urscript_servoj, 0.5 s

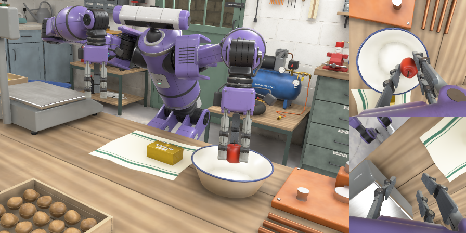R joints 134 48 -68 97 -77 101 -51, 565 50 948, 0 0 -100, 75 66 0, 65. L joints -41 131 66 38 113 -83 -89, 660 631 915, 14 9 -99, 92 35 16, 38. Torso joints 245. Camera 1435 913 1264, -81 -49 -31, -53 84 7
servoj([2.3425, 0.8316, -1.1928, 1.6872, -1.3469, 1.7587, -0.8839]) # right
rq_move(125) # right
servoj([-0.7079, 2.2864, 1.1558, 0.6571, 1.9711, -1.4419, -1.5450]) # left
rq_move(178) # left
set_torso([0.245])

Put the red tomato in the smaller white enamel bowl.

servoj([-0.7623, 2.2816, 1.1504, 0.6902, 1.9984, -1.3797, -1.5307]) # left
rq_move(185) # left
